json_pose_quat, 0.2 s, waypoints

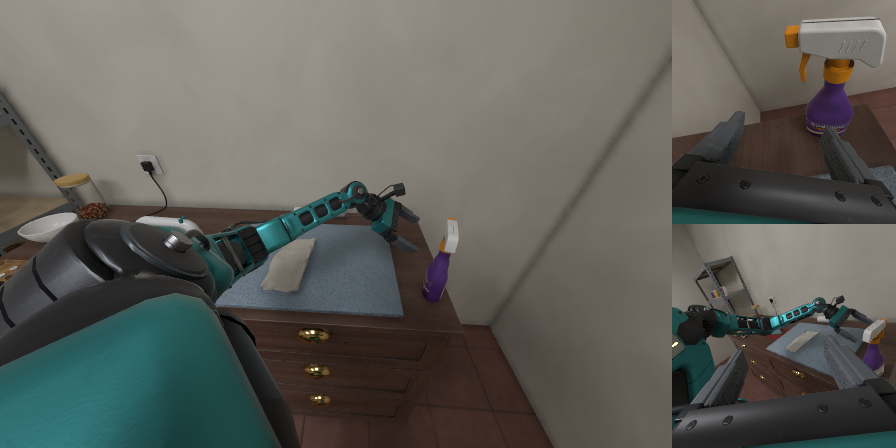R 346 -53 386, -5 99 -10, 99 4 -14, 94. L 597 307 152, 60 -58 -55, -80 -51 -32, 94. Camera 98 67 532, 54 62 -56, 75 -66 0
{"right": {"position": [0.346, -0.053, 0.386], "rotation": [0.517, -0.547, -0.501, -0.426], "gripper": 0.094}, "left": {"position": [0.597, 0.307, 0.152], "rotation": [0.090, 0.736, -0.485, 0.464], "gripper": 0.094}}

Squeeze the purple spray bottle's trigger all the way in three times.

{"right": {"position": [0.346, -0.053, 0.385]}, "left": {"position": [0.580, 0.295, 0.157], "rotation": [0.192, 0.721, -0.454, 0.487]}}
